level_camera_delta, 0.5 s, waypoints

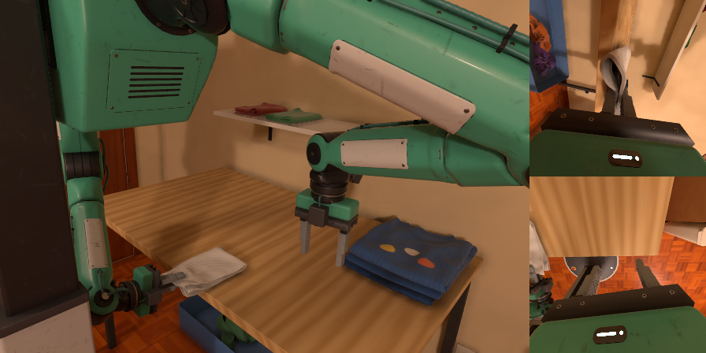R 129 362 620, 1 100 0, 83 -1 -56, 66. L -201 558 796, 69 15 71, 11 -99 10, 10. Base. Camera 584, 1 32 95, 100 -4 0

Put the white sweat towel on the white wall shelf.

R500500500 L547353551481496496497 B500500500
